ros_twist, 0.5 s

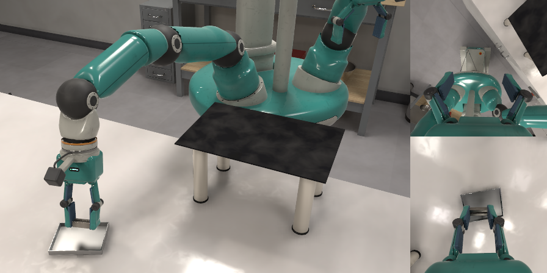R 529 -677 52, 26 -14 -96, -45 -89 1, 35. L 437 -41 299, 0 0 -100, 0 -100 0, 96. Camera 1159 -648 604, -80 28 -53, 33 94 -1

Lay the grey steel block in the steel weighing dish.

right_twist: {linear: {x: -0.002, y: -0.018, z: -0.019}, angular: {x: 0.01, y: -0.05, z: -0.10}}
right_gripper: {position: 0.029}
left_twist: {linear: {x: 0.000, y: 0.000, z: 0.000}, angular: {x: 0.00, y: 0.00, z: 0.00}}
left_gripper: {position: 0.096}
